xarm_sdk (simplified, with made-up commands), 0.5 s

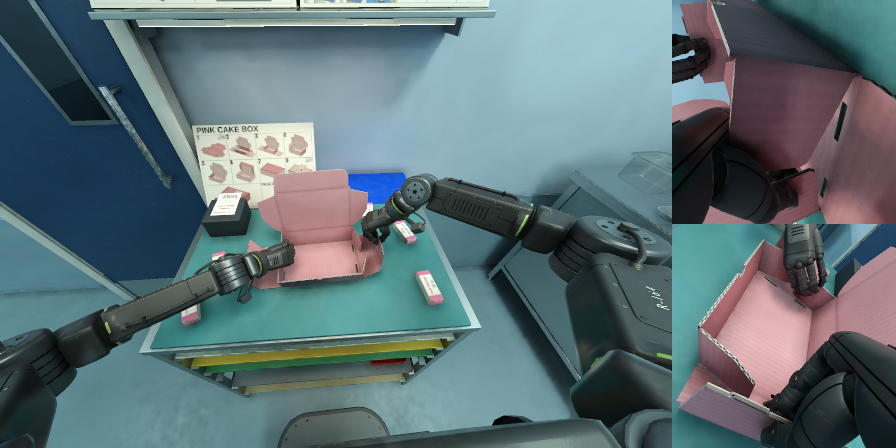R 523 -146 960, -2 -7 -100, 20 98 -7, 0, tips 10 21 103, 16 29 100, 4 32 102, -9 35 100, -23 39 91. L 546 110 907, 78 5 -62, -7 100 -1, 0, tips 7 -33 103, 17 -42 104, 4 -42 105, -11 -43 101, -23 -42 91. Base. Head -5 46. Camera 134 -7 1451, 69 -6 -72, -9 -100 0
right.set_servo_cartesian([522.6, -146.5, 960.4, -175.9, -0.1, 168.3])
right.set_gripper_position(0)
right.move_thumb(9.5, 20.6, 103.3)
right.move_index(16.1, 28.5, 99.6)
right.move_middle(4.1, 32.1, 101.6)
right.move_ring(-9.3, 35.2, 99.7)
right.move_little(-22.8, 38.8, 91.3)
left.set_servo_cartesian([545.7, 110.3, 906.5, -179.5, 51.7, -175.5])
left.set_gripper_position(0)
left.move_thumb(7.2, -32.5, 103.5)
left.move_index(17.4, -42.0, 104.3)
left.move_middle(4.0, -42.1, 104.9)
left.move_ring(-10.6, -42.6, 101.2)
left.move_little(-22.9, -42.1, 90.9)
base.move(0.0, 0.0, 0.0)
head.move(-5.1, 46.1)

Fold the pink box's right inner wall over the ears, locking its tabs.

right.set_servo_cartesian([522.3, -142.5, 961.7, -175.2, -0.1, 168.2])
right.move_thumb(16.2, 54.6, 88.2)
right.move_index(14.2, 17.9, 91.7)
right.move_middle(5.1, 24.1, 95.6)
right.move_ring(-8.5, 31.4, 97.3)
right.move_little(-22.9, 38.7, 91.1)
left.set_servo_cartesian([546.2, 116.1, 892.0, -179.7, 51.8, -175.6])
left.move_thumb(18.4, -70.5, 79.4)
left.move_index(16.0, -24.1, 94.1)
left.move_middle(4.8, -29.7, 97.3)
left.move_ring(-10.1, -39.5, 99.6)
base.move(0.0, 0.1, 0.0)
head.move(-5.3, 46.0)
